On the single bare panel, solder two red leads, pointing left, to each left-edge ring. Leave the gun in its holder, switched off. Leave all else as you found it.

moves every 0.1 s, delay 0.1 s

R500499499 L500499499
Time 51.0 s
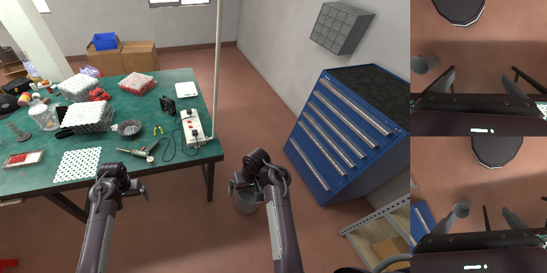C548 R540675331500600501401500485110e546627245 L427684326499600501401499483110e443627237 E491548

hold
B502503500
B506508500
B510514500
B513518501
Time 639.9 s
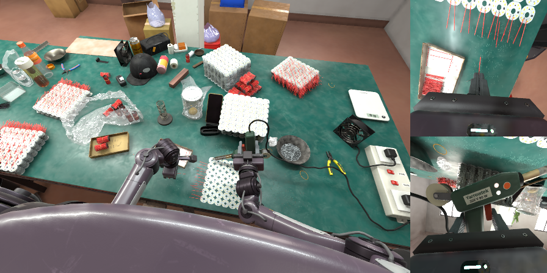C558 R546669348517522596404526511054e586616242 L469695324495600500493500400000e437624244 E512558

L532499529501502504500
L531498528501501504500
L531496528501501505500
L530496526501502505500
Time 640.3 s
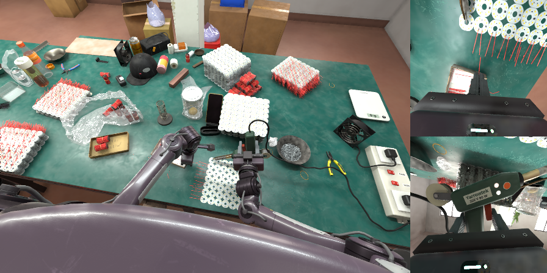C558 R546669348517522596404526511054e586616241 L484695337488599501490500400000e442623262 E512558

L524505514e517490531
L517514501
L508513495
L504508494
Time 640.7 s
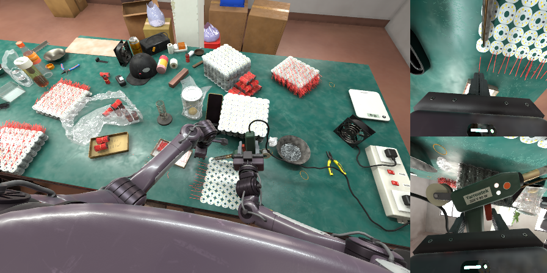C558 R546669347517522596404526511054e586616241 L494698344483598502489500401000e449619275 E512558

L502505495
L501503496
hold
L500500499
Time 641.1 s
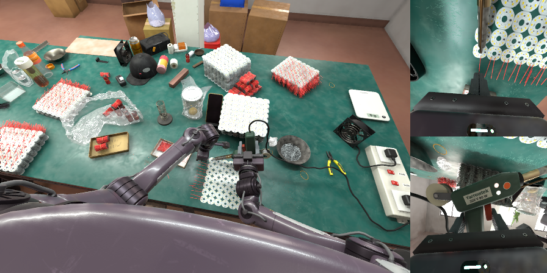C558 R546669347517522596404526511054e586616241 L496701343483599502489500401000e450619275 E512558

hold
hold
hold
hold
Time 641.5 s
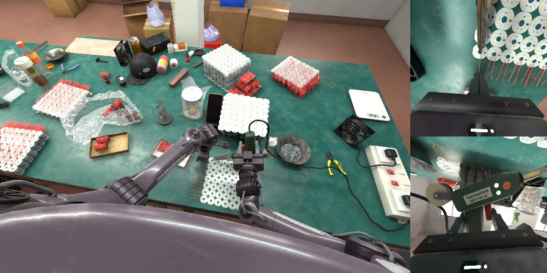C558 R546669347517522596404526511054e586616241 L496701343483599502489500401000e450619275 E512558

hold
hold
hold
R499499499 L499501499500499500500
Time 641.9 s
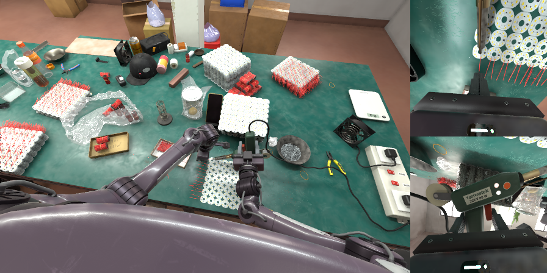C558 R546669348517522596404526511054e586616241 L496701343483599502489500401000e450619275 E512558

R498499500 L498503499
L498503499
R499499500 L499503499
hold
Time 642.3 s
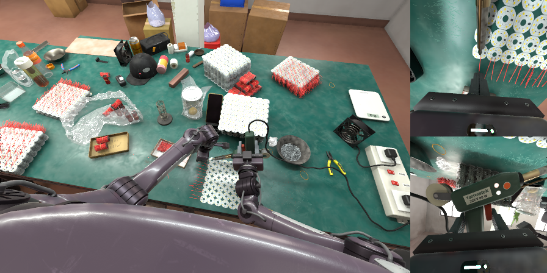C558 R546669348517522596404526511054e586616241 L495702343483599502489500401000e450619275 E512558

R499499499
hold
hold
hold
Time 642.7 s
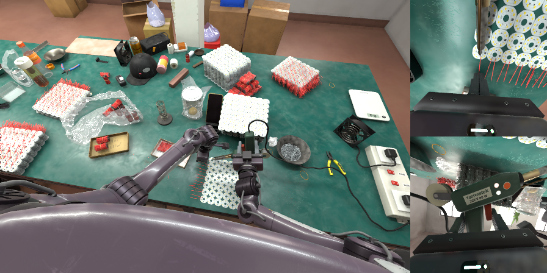C558 R546669348517522596404526511054e586616241 L495703343483599502490500401000e450619275 E512558

R499499498
R499500496
R498501497
R498501498
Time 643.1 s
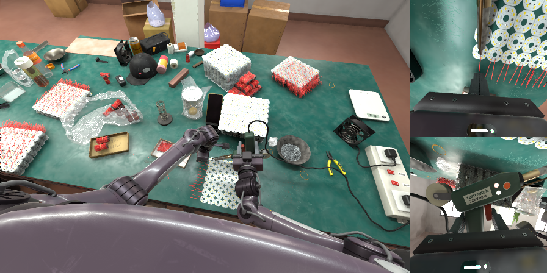C558 R546669347517522596404526511054e586617241 L495703343483599502490500401000e450619275 E512558

R499501499
R500501499
hold
hold
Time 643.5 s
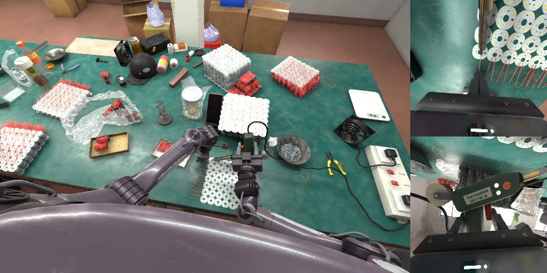C558 R546670347517522596404526511054e585617241 L495703343483599502490500401000e450619275 E512558

hold
hold
hold
hold
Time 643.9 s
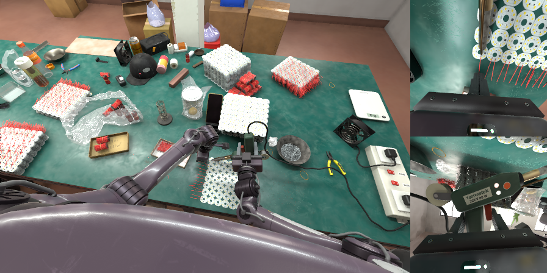C558 R546670347517522596404526511054e585617241 L495703343483599502490500401000e450619275 E512558

hold
hold
R499499499
hold
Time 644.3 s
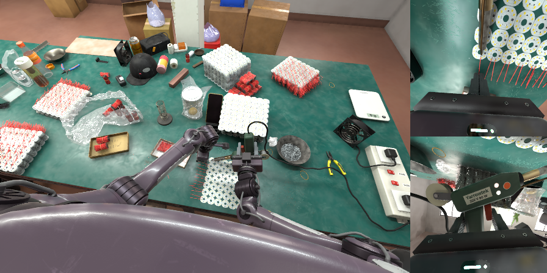C558 R546670347517522596404526511054e585617241 L495703343483599502490500401000e450619275 E512558

hold
hold
hold
hold
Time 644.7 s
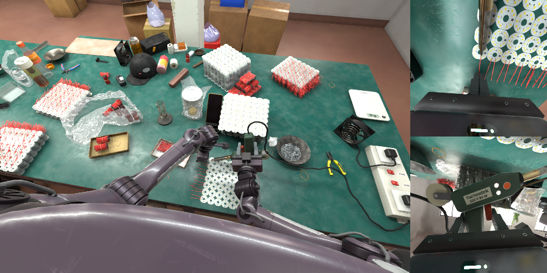C558 R545670347517522596404526511054e585617241 L495703343483599502490500401000e450619275 E512558

hold
R499500500
R498501501
hold
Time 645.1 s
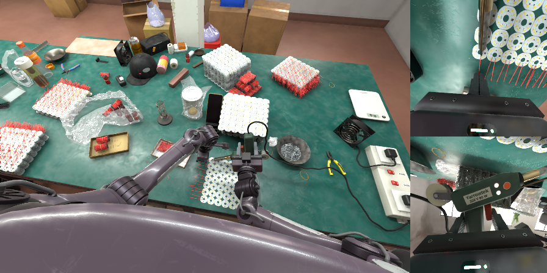C558 R545671347517522596404525511054e585617241 L495703343483599502490500401000e450619275 E512558

hold
hold
hold
hold
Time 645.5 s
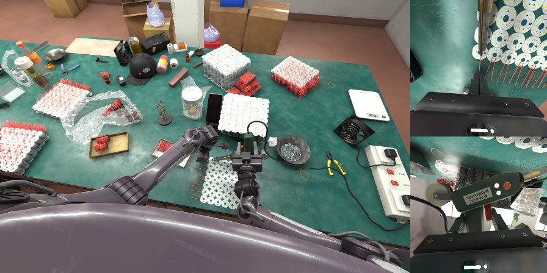C558 R545671348516523596404525510054e584617241 L495703343483599502490500401000e450619276 E512558

hold
hold
hold
hold
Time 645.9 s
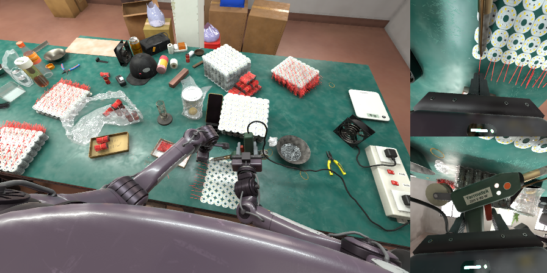C558 R545671348516523596404525510054e584617241 L495703343483599502490500401000e450619275 E512558

hold
hold
hold
hold
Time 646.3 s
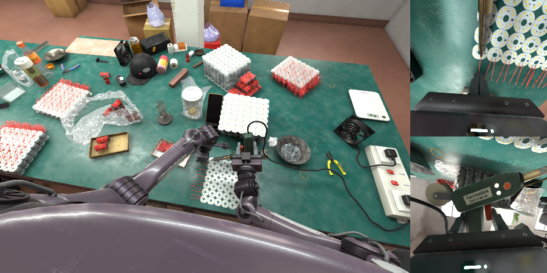C558 R545671348516523596404525511054e584617241 L495703343483599502490500401000e450619275 E512558

hold
hold
hold
hold
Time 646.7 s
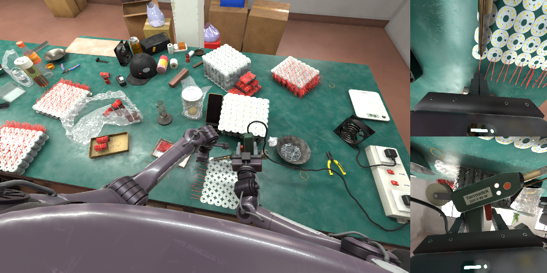C558 R545671348516523596404525511054e584617241 L495703343483599502490500401000e450619275 E512558

hold
hold
hold
hold
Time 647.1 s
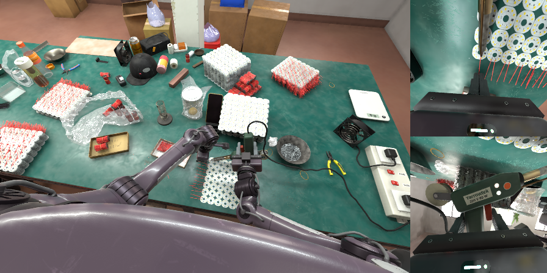C558 R545671348516523596404525511054e584617241 L495703343483599502490500401000e450619275 E512558

R500496499
R502493499
R506491499
R508491499 L499500499
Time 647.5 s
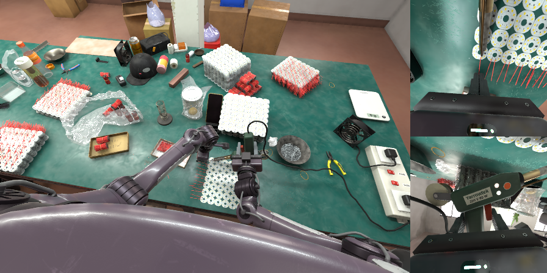C558 R545670347517523596404526511054e585617241 L496703343484599502489500401000e450619275 E512558

hold
R501497499
hold
hold
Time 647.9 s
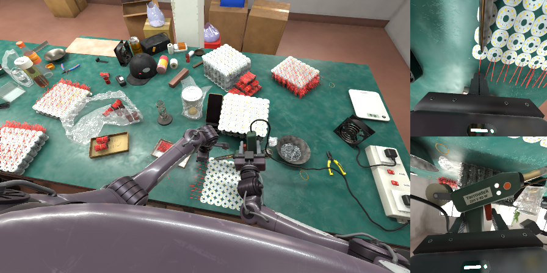C558 R548668347517522596404526511054e587616241 L495703343483599502490500401000e450619275 E512558

hold
L499498499
L499496500
L497495500
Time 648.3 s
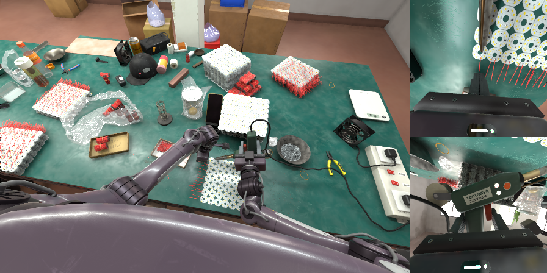C558 R548668347517522596404526511054e587616240 L495703343483599502490500401000e450619275 E512558

L496496500
hold
L498499499
hold
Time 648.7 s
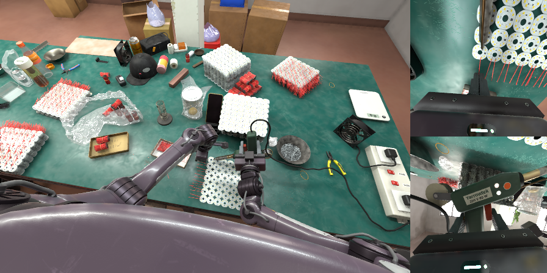C558 R548668347517522596404526511054e588616240 L494702343483599502489500401000e449619275 E512558

hold
hold
hold
hold
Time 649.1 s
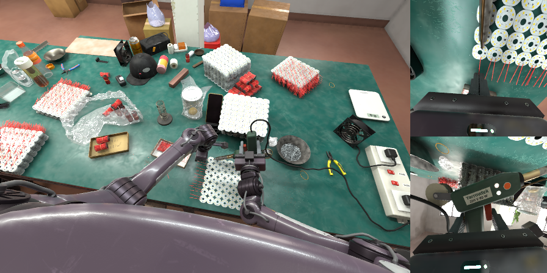C558 R548668347517522596404526511054e588616240 L494702343483599502489500401000e449619275 E512558

hold
hold
hold
hold
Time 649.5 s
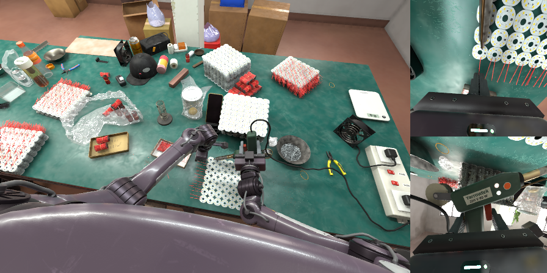C558 R548668347517522596404526511054e587616240 L494702343483599502489500401000e449619275 E512558

hold
hold
hold
hold
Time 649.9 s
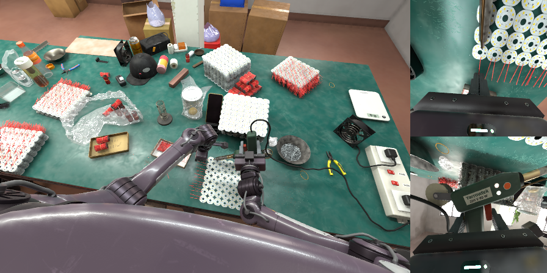C558 R548668347517522596404526511054e587616240 L494702343483599502489500401000e449619275 E512558

hold
hold
hold
hold
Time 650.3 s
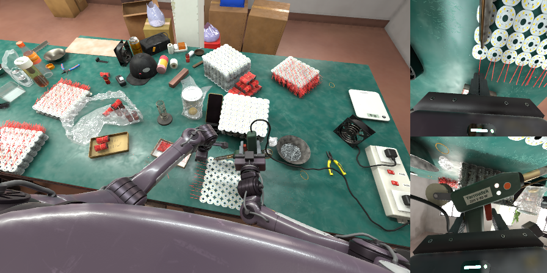C558 R548668347517522596404526511054e587616240 L494702343483599502489500401000e449619275 E512558

hold
hold
hold
hold
